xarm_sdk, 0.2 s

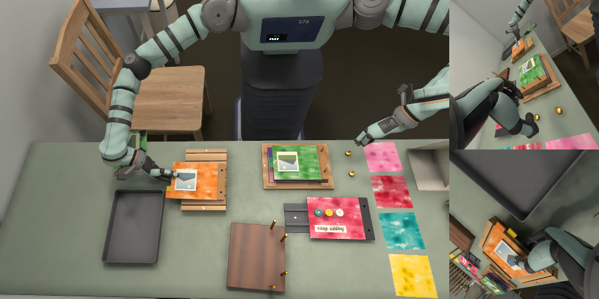R 569 -365 52, 16 99 3, 3 3 -100, 8, tips 14 32 103, 20 53 105, 5 52 105. L 490 210 123, 1 1 -100, -37 93 0, 21, tips 13 -16 90, 14 -62 92, 5 -36 62. Base. Camera 892 -164 883, -45 -6 -89, -2 100 -5
right.set_servo_cartesian([568.6, -365.2, 51.7, -88.1, -1.3, -9.0])
right.set_gripper_position(88)
right.move_thumb(14.5, 31.8, 102.7)
right.move_index(20.0, 53.3, 105.0)
right.move_middle(5.1, 52.3, 104.8)
left.set_servo_cartesian([489.9, 210.4, 123.2, 179.8, 0.4, -158.5])
left.set_gripper_position(217)
left.move_thumb(13.5, -16.2, 90.4)
left.move_index(13.7, -62.4, 91.9)
left.move_middle(5.1, -36.5, 62.4)
base.move(0.0, 0.0, 0.0)

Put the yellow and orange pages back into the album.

right.set_servo_cartesian([568.6, -365.2, 51.9, -88.0, -1.3, -9.0])
right.set_gripper_position(0)
right.move_thumb(14.7, 43.8, 97.7)
right.move_index(19.0, 47.2, 103.9)
right.move_middle(4.9, 46.3, 102.3)
left.set_servo_cartesian([489.8, 210.4, 123.3, 179.8, 0.4, -158.5])
left.set_gripper_position(221)
left.move_thumb(13.3, -16.2, 90.3)
left.move_index(13.7, -62.5, 91.9)
left.move_middle(5.1, -36.5, 61.9)
